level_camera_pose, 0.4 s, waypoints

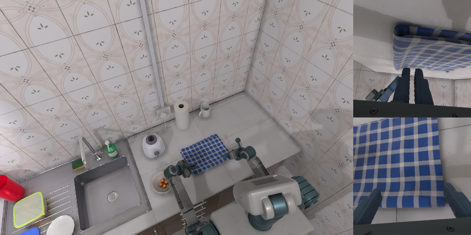R 262 1304 709, -43 79 44, 86 21 47, 93. L 21 1309 622, 73 55 41, -50 1 87, 6. Camera 2236, -6 77 63, 100 8 0
R565826427457579544586521547093 L505827405573555541450501587006

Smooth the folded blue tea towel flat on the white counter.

R560831425475581554591500541096 L508830401573555540451501587000
